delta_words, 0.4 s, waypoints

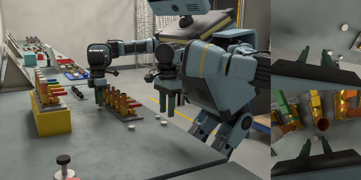R -171 370 1211, 1 100 0, 42 0 -91, 35. L 107 317 924, 0 100 0, -42 0 91, 44. Base. Camera 408, 0 25 97, 100 1 0

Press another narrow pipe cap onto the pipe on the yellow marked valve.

R down 22 tipaway 0 L right 0 B500500500
